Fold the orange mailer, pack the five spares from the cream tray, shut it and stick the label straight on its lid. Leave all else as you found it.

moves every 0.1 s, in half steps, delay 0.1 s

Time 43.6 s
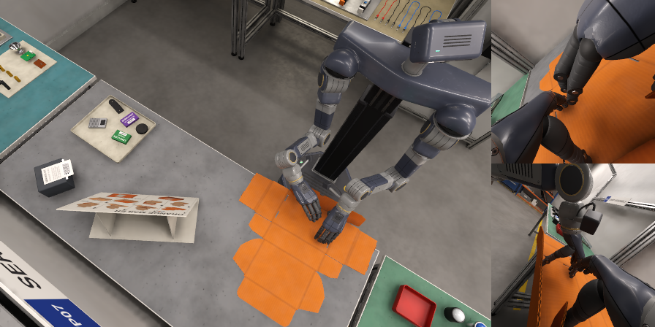C564 R581784334520592467555461426096t513489623i521605624m504606626r487607622l472604602e598779420 L596795316499600499554501584096t515512623i521394624m504392625r487393622l472396602e676779365

R516504507503496497500t503500500 Lm500505501
R484494493494504503500
R452486490488512508500t502500500 Lm500506501
R435482494483516509500t501499500
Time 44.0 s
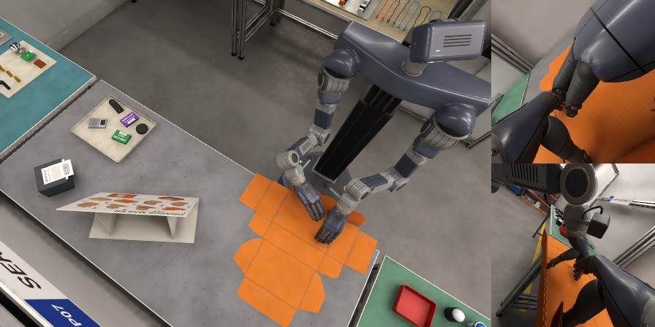C564 R578783333518591464554460426096t516489623i521605624m504606626r487607622l472604602e598779420 L596795316499600499554501584096t515512623i521394624m504393625r487393622l472396602e676779365

R434482507481516509500
R443488515483514509500t500499500 Lm499506501
R468494514490508505500
hold
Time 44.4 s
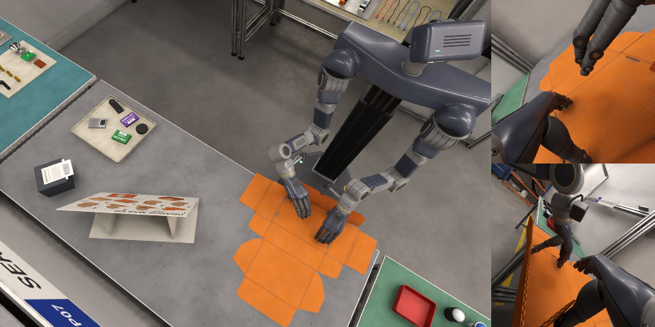C564 R566780335509587452549454426096t515488623i521605624m504606626r487607622l472604602e597779422 L596795316499600499554501584096t515512623i521394624m504393625r487393622l472396602e676779365

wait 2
R501500501 Lm500507501
hold
R502498504
hold
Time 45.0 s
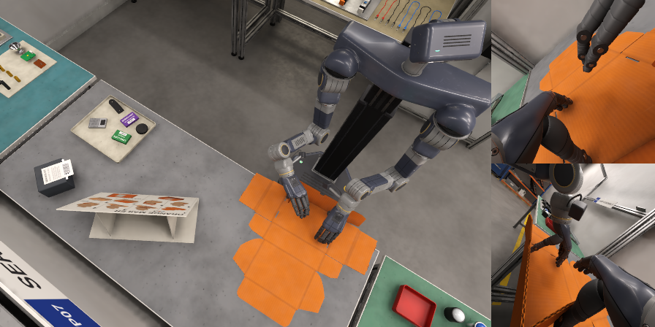C564 R566780335509587452549454426096t515488623i521605624m504606626r487607622l472604602e597779422 L596795316499600499554501584096t515512623i521394624m504394625r487393622l472396602e676779365

hold
hold
hold
hold
hold
hold
hold
hold
Lm500506502
hold
hold
hold
R501500501 Lm500506501
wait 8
Lm500506500
hold
hold
Lm500505501
hold
hold
hold
hold
Lm500505502
hold
Lm500504502
hold
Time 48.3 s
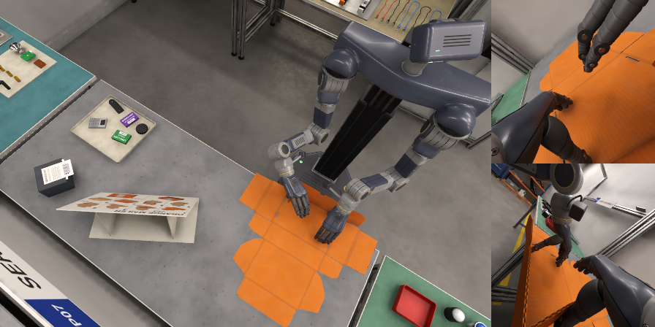C564 R566780335509587452549454426096t515488623i521605624m504606626r487607622l472604602e597779422 L596795316499600499554502584096t515512623i521394624m504394626r487393622l472396602e676779365

hold
hold
hold
hold
hold
Lm500504500
hold
Lm500503500
hold
hold
hold
Lm500503501
hold
Lm500503502
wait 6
Lm499503500
hold
R496500499501498499500t500508501i500494501m500497499r500497500l500498501
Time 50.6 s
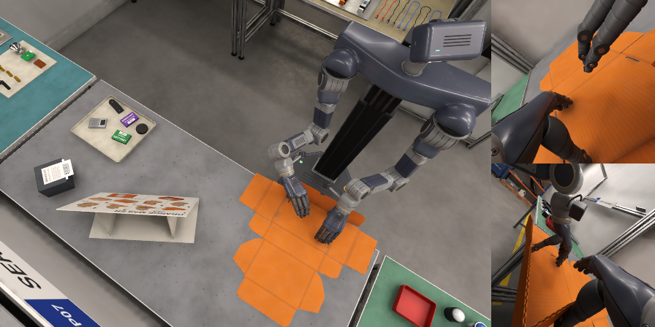C564 R566780335509587452549454426096t515488623i521605624m504606626r487607622l472604602e597779422 L596795316499600499554502584096t515512623i521394624m504394625r487393622l472396602e676779365

R457502490507492490500t500516501i500484501m500489499r500488500l501491504
R413504479511486480500t500516501i500484501m500488500 Lm500503501
R390502474505488477500t500513500i500487500m500487500r500490499
R389500473496498480500t500513500i500488500m500487500r500489499l500494503
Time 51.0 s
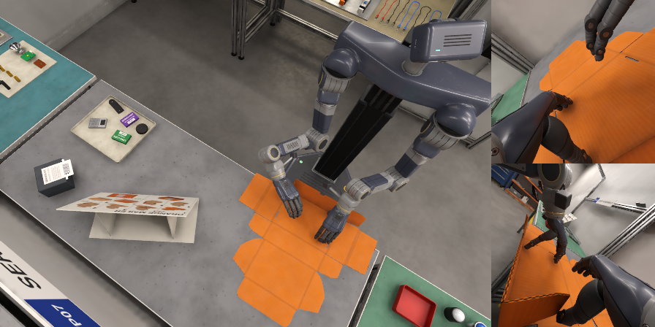C564 R554781332521588457550453427074t516503624i521590625m504595625r487596622l473596606e586772403 L596795316499600499554501584096t515512623i521394624m504394625r487393622l472396602e676779365

R391498473488508483500t499507500i500494500m500488500r500489500l500487503e426452445
R394498473481514488500t500506500i500495500m500494500r500488500e432456461
R396500471480518489500i500497500m500495500r500495500l500493501 Lm500502501
R397504470480518489500t500503500i500498500m499500500r500496500l500498500
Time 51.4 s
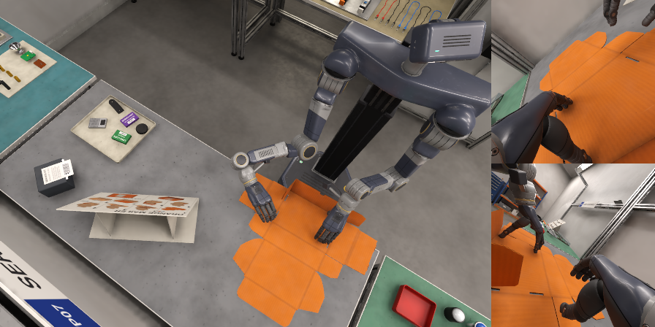C564 R530781325529580447539440430055t515513624i521581625m504583625r488583622l473583609e569762394 L596795316499600499554502584096t515512623i521394624m504394625r487393622l472396602e676780365

R425526472481512491500t501514499i500493500m500497500r500498500l500499500 L503502506494496503500m500502501
R462548476486506495500t500502500i500498500m500499500 L503500506485494510500
R490542485493504499500t500498500i500501500m500498500 L503494508478496515500
R504522493 L507496510477498516500m500498499
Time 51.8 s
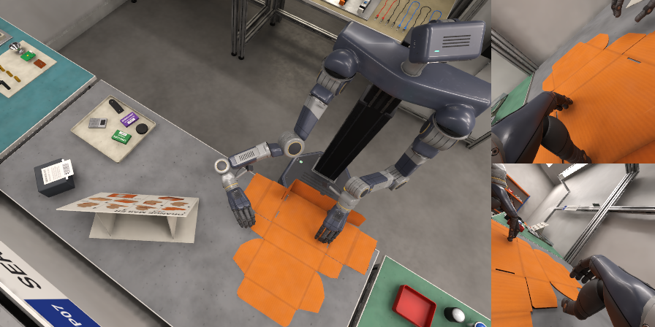C564 R516787319531571436530429436044t516520624i521576625m504581625r488580621l473582609e558756394 L596794316494599491551511585096t513514622i521394624m504396626r487393622l472396602e679781371

R533508482m500499500 L506500508483500512500t503498501
R562502465 Lt504499501
R553490470506496503500 L501506501
R526474483512492505500 Lt505499500
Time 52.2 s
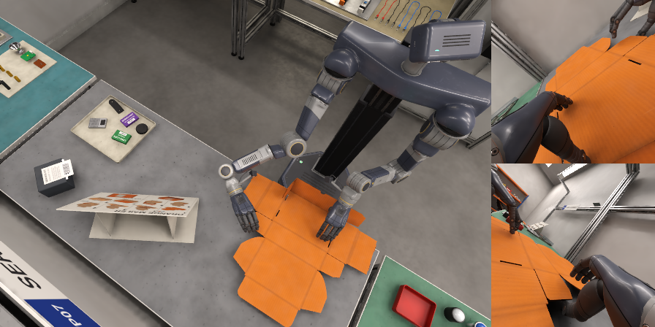C564 R524789314530571436530430436051t515514624i521579625m504580625r488580621l473582609e565759392 L596793317488598482550521584096t513512623i521394624m504394625r487393622l472396602e682781376

R514466491516486509500 L499506501503500497500
R517466491522484512500 L499508499510500493500
R525468485525482515500 L497510497515500490500t504500501
R535474480526480516500 L497510497519500488500
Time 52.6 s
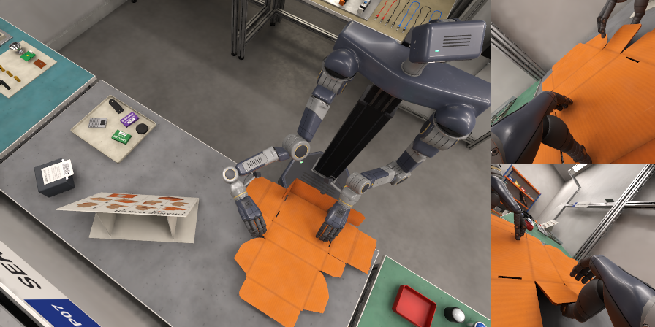C564 R527783312530581450542442430051t515514624i521579625m504580625r488580621l473582609e564755389 L596794316492599487551515585096t515512622i521394624m504394625r487393622l472396602e679781371

R544482476526480519500 L499510499518500489500
R551488474528480520500 L500508500514500491500
R558492472526478522500 L500504503508500494500
R563498471525478523500t501502500
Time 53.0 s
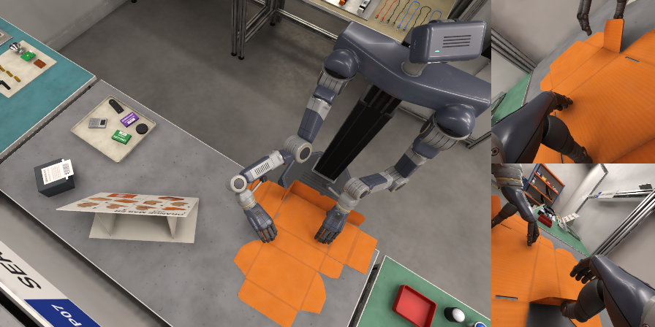C564 R537780307523593473560464429052t515513624i521579625m504580625r488580621l473582609e565749383 L596795316500600499552501585096t517512623i521394624m504393625r487393622l472396602e675779365

R564510472524478525500 L503506503503500500500t499500500m501501501
R561522472522478523500 Lt498500500
R553532475521480522500t501502500 Lt497500500
R545540481516484521500t501503500 L500506503
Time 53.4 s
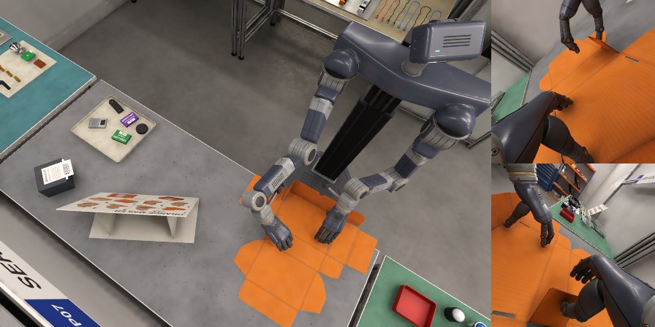C564 R548782302510599491575486435051t515513624i521579625m504580625r488580621l473582609e568745379 L596795316500600499552501586096t517512623i521394624m504393625r487393622l472396602e675779365

R535544486509490514500 Lt498500500
R524540492 Lm501502501
R504502507493496504500
R484460526488492508500 Lt499500500
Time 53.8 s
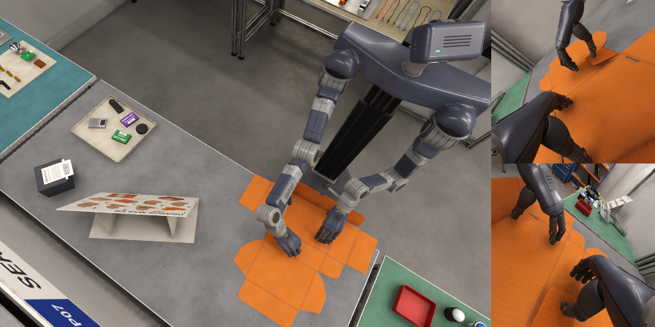C564 R555792299500600500581500441050t515515624i521579625m504580625r488580621l473582609e570742376 L596795316500600499552501586096t515512623i521394624m504393625r487393622l472396602e675779365

R463448545483490509500
R450458554486488509500t500499500e495524520
R462476538492492506500 Lt501500500m500502501
Rt500498500
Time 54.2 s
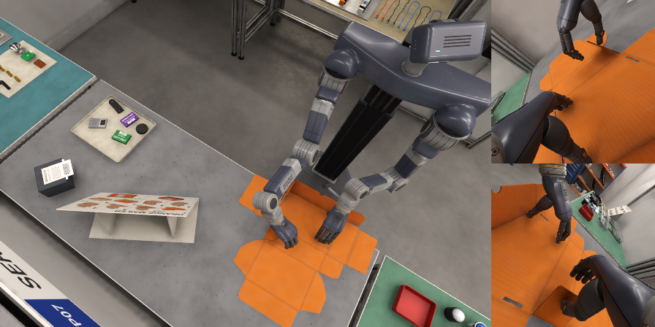C564 R547782307493599488585500448049t515516624i521579625m504580625r488580621l473582609e571750381 L596795316500600499552501586096t514512623i521394624m504393625r487393622l472396602e675779365

R497500503
hold
R500498503
hold
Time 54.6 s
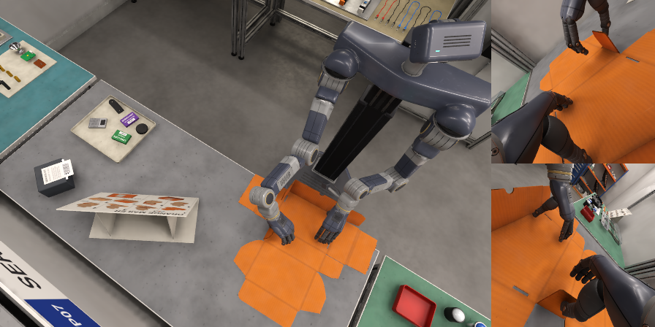C564 R546782308493599488586500448051t515514624i521579625m504580625r488580621l473582609e571750381 L596795316500600499552502586096t515513623i521394624m504393625r487393622l472396602e675779365

R497482506500506500500t500492500i500508500m500508500r500508500l500508500
R492450514501520499500t500484500i500516500m500516500r500516500l500511498
R484440526504538496500t500478499i500520500m500523500r500522500l500515495
R475464539507554496500t500480499i500519499m500519500r500520500l500514493 Lm501502501
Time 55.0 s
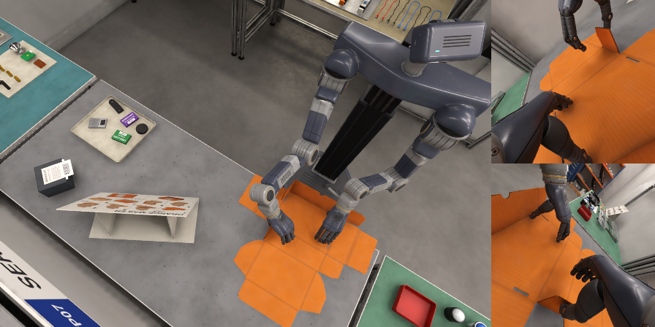C564 R545775310493599489579499439072t515504625i521591626m504591625r488591622l473591609e572751382 L596795316500600499552502586096t515513623i521394624m504394625r487393622l472396602e675779365

R469488548507562496500m500512500 L507492498
R469496548507566496500 L519464482506500497500
R469494548507566496500 L533448462506498497500m500501500
R469494548507566496500e523522516 L546462447506498497500m499499499
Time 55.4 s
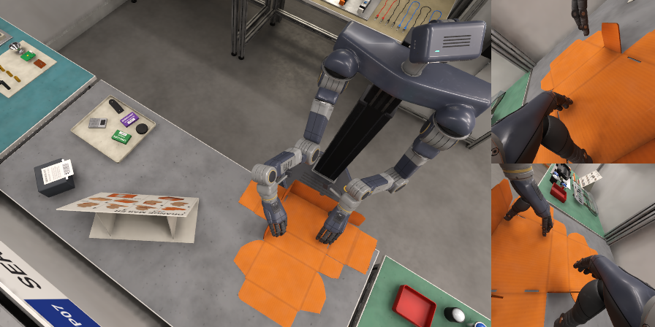C564 R538772321494600498542501409096t515488623i521606624m504606626r487607622l473601604e577759387 L598790313501600501552499586096t515512623i521394624m505395626r487393622l472396602e673778361

R469498548507566496500l499504498 L554482439506500497500m499498499
R469508548507566496500 L557488436506500497500
R468516549507566496500 L556488434506498497500
R469520548507566496500 L556488434506498497500
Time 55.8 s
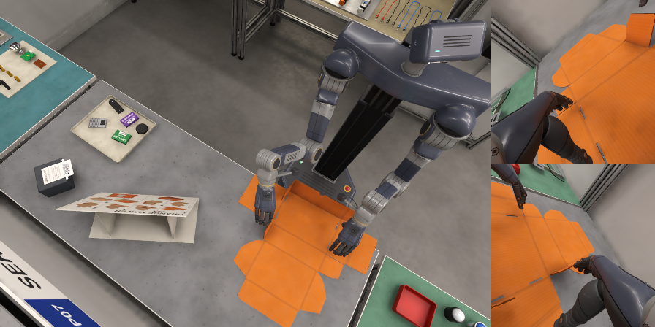C564 R531773332498600505492505400096t515488623i521606624m504606626r487607622l472604603e581764392 L610786299503600505551494586096t515512623i521394624m504394625r487393622l472396602e674777356

R470530544507560496500 L557488436504498496500e510486463
R477550536504548496500 L557488436503498497500
R488564524503532497500 L546504447503500497500
R495568512 L523536475
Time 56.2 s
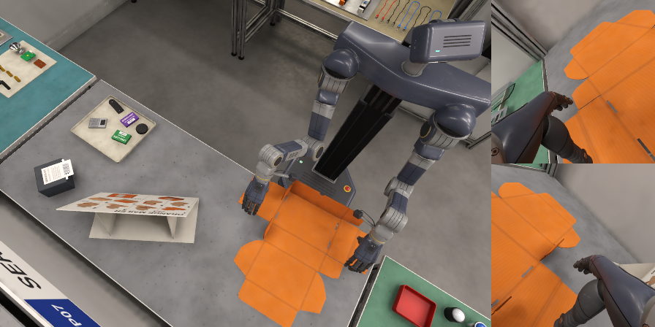C564 R526780340504600508456509411096t515488623i521606624m504606626r487607622l472604602e584768396 L621784286505600508550490586096t515512623i521394624m504394625r487393622l472396602e676775350

R497560506 L507552496500500500500
R502546504 L502544504
R507528510 L503528511
R513512521 L511512521
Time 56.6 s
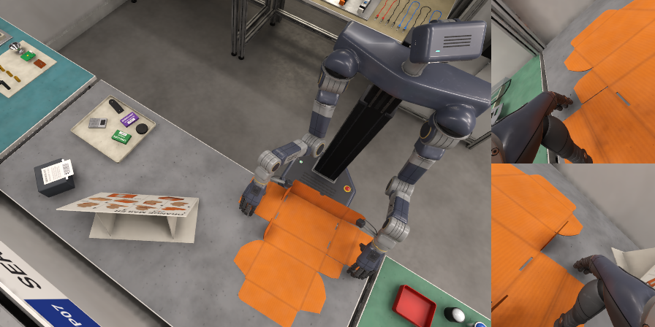C564 R525794341505599509451510414096t515488623i521606624m504607625r487607622l472604602e588773404 L624793283506599510550489586096t515512623i521394624m504394625r487393622l472396602e678776355

R518504530500502500500 L515502528
R521502536501504499500m500496500 L512502525500502500500
R521502539501506499500m500495501 L511502521501506499500m500503501
R523502540503506500500 L509500519501506499500
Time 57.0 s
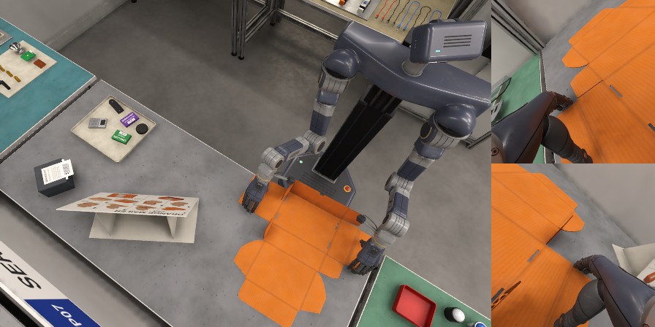C564 R529794347505600507449509415096t515488623i521606624m504609624r487607622l472604602e591776410 L626794288505600508551490586096t515512623i521394624m504391625r487393622l472396602e679778359

R520504535504504498500m500494501 L509500517503504500500m501504501
R512504519503502497500m500494501 L506502511m501505501
R502502504m500493501e504498490 L500500500
R494496492m501493502 L491494489i500501500m500505501
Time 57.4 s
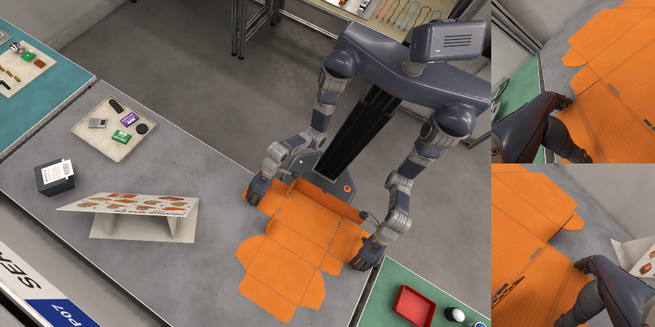C564 R532794352505600507446508416096t515488623i521606624m504609624r487607622l472604602e592777414 L628794290506599509553490584096t515512623i521394624m504392625r487393622l472396602e680779361

R492478488m500493502 L490476488
R497448494 L496448496m500501500
R502442504m500502500 L503442503i500499500m500498500
R503468506m500504499 L502466504
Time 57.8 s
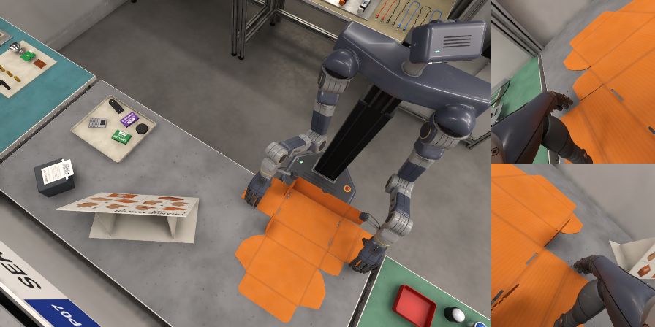C564 R530787350505600508446510416096t515488623i521606624m504602626r487607622l472604602e590774407 L626787288506599509553489584096t515512623i521395624m504396626r487393622l472396602e678776354

R503492503m500504499 L500490503
hold
Rm500501500
hold
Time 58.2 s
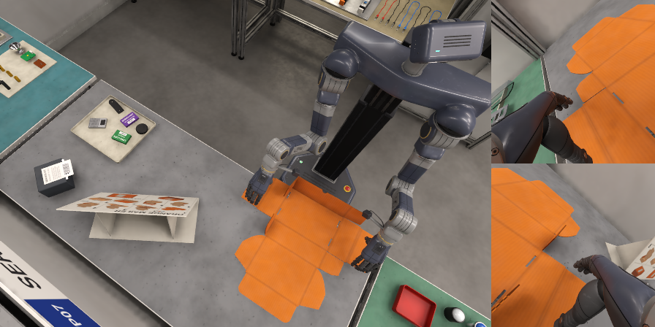C564 R531785351506599508447510416096t515488623i521606624m504606625r487607622l472604602e590774406 L627784288506599510553489584096t516512623i521394624m504394626r487393622l472396602e677776353

R500498503
hold
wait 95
Le485502508
Le475502515
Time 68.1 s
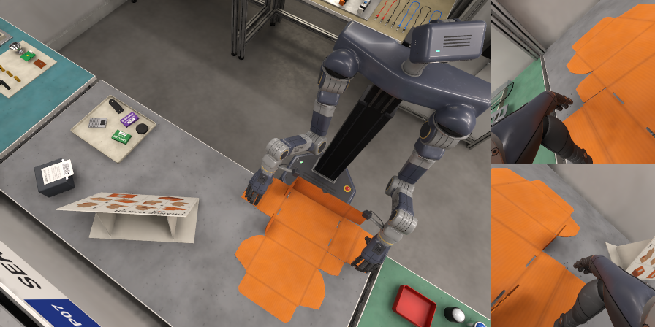C564 R531784351506599508447510416096t515488623i521606624m504606625r487607622l472604602e590774406 L627784288506599509553489584096t516512623i521394624m504394626r487393622l472396602e676776354

Le476502514
R501496501 L500496503497502500500e479502511
R511458497494500503500 L495470509490516507500e489504509
R527412492490498507500 L488436516478534518500
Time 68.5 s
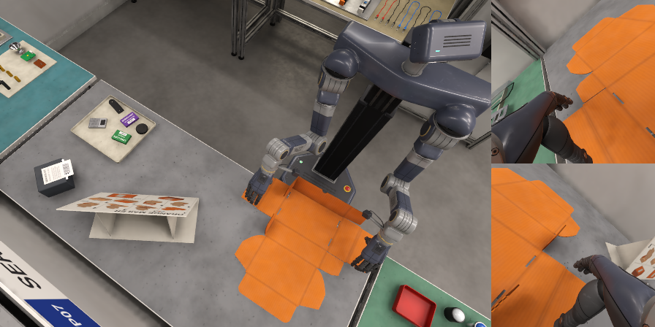C564 R531783350505600508446510416096t515488623i521606624m504606625r487607622l472604602e590774405 L626783289505600508555491583096t516512623i521394624m504394626r487393622l472396602e672777357

R555416482492498506500 L488424527473542524500
R583450473493498504500 L493432537471542522500
R601478465494500503500 L501458564468542522500
R609494459 L512486593464538524500
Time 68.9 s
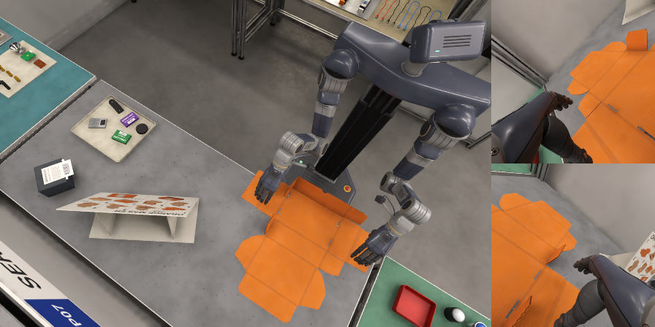C564 R545769345501600501447501415096t515488623i521606624m504606625r487607622l472605602e594773404 L623768294488598487577517561096t516512623i521394624m504394626r487393622l472396602e676779364

R601520465497500500500 L518500607464536524500
R584548474 L520502611463536523500
R563580482 L518504610463538523500
R546600488 L517504606463536523500
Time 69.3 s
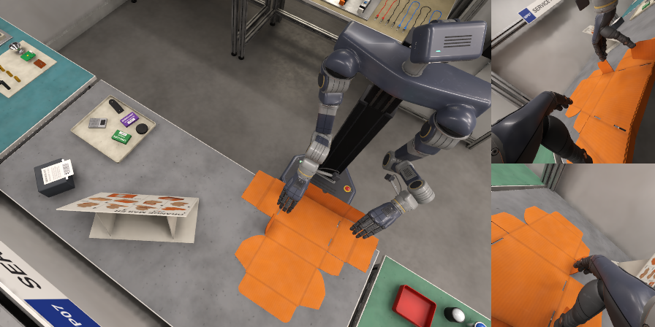C564 R565776337500600500447500415096t515488623i521606624m504606625r487607622l472605602e599777414 L626767317465587467585545528096t516512623i521394624m504394626r487393622l472396602e688778402

R527588498 L518506604463536523500e542424651
R510558504 L518508601463536523500e537416625
R504542504499500501500 L511518565477524516500e520446570
R503538503 L499532516492510506500
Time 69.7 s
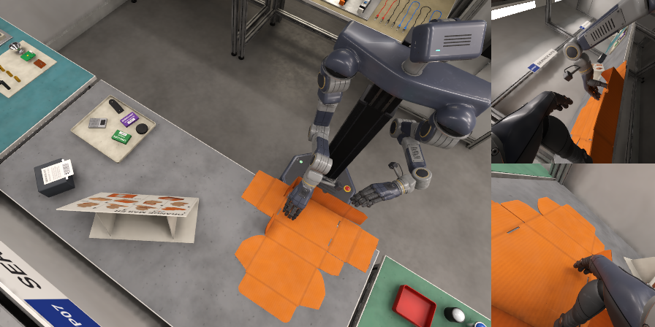C564 R570792337500600500447500415096t515488623i521606624m504606625r487607622l472605602e599780425 L629768338441569457578562492096t516512623i521394624m504394626r487393622l472396602e695762428

R501524501 L490550485
R500516503 L485564472
L483566462
L483558454
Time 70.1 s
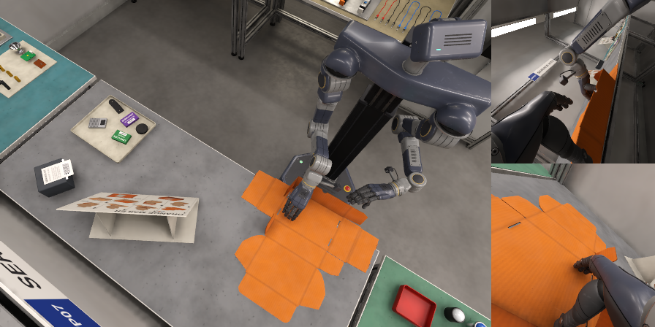C564 R570795337498600497447497415096t515488623i521606624m504606625r487607622l472605602e598780428 L627779335440567457577563489096t516512623i521394624m504394626r487393622l472396602e694767423

Rm501501501 L485532448
L485502443501500499500
L475486444507504493500
Rt500501500 L463480449512508487500
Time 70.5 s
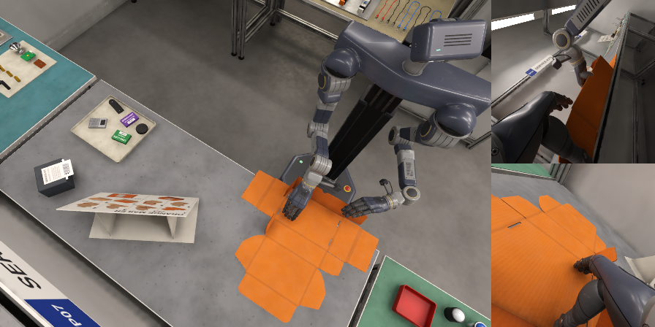C564 R570795337498600497447497415096t515487623i521606624m504606625r487607622l472605602e598780428 L623784323440568459578562489096t516512623i521394624m504394626r487393622l472396602e691775409

Rm501502501 L452478458515512484500t499500500
L444478469515512484500t498499500
L439482484514512485500
Rt500502500 L435488497514514485500t498497501
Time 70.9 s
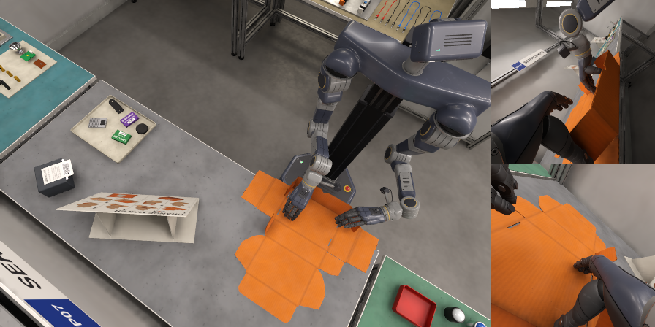C564 R570795337498600497447497415096t515488622i521606624m504606625r487607622l472605602e598780428 L612780315446579472584554489096t516514622i521394624m504394626r487393622l472396602e685781388

Rt500503500m501502501 L437494509516514485500t498497501
Rt500504500 L440498521515512487500
Rt500504501 L446502532514512488500
Rm501502501 L455508537514512488500
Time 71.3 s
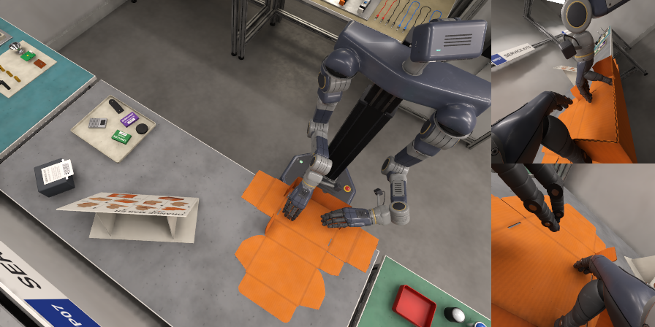C564 R571795337498600497447497415096t515489622i521606624m504606625r487607622l472605602e598780428 L599780319453587487588546486096t514512623i521394624m504394626r487393622l472396602e680781376

L466512542515512490500
R499514501m501503501 L475514545514512491500
Rt501503501 L486516547514510491500t501498500
L495518547514510491500t502498500
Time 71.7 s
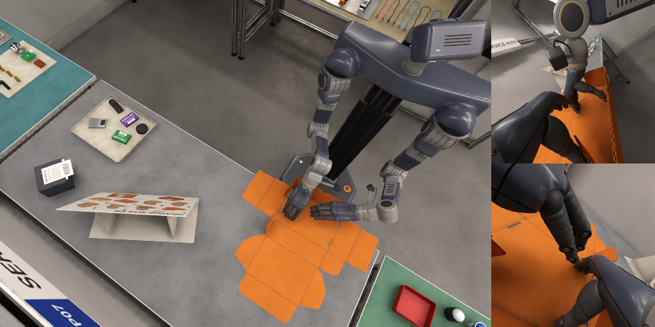C564 R570795337498600497447497415096t515489623i521606624m504606625r487607622l472605602e598780428 L593782329459591500590540482096t513512623i521394624m504394626r487393622l472396602e678781374

Rm502504501 L498508523
L500494489497498503500t503500500
L507484457486490509500
L520478440482484513500t502501500
